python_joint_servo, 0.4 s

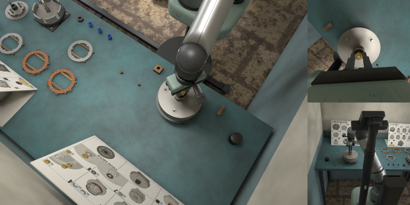R joints -54 30 -39 96 22 62 126, 513 223 133, -1 0 -100, 88 -48 -1, 23. Torso joints 485. Camera 811 318 863, -27 -19 -94, -58 81 0
arm.servo_j([-0.941, 0.527, -0.683, 1.679, 0.376, 1.074, 2.206])
arm.gripper.move(0.023)
torso.move(0.485)

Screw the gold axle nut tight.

arm.servo_j([-0.935, 0.525, -0.675, 1.678, 0.370, 1.074, 2.178])
arm.gripper.move(0.034)
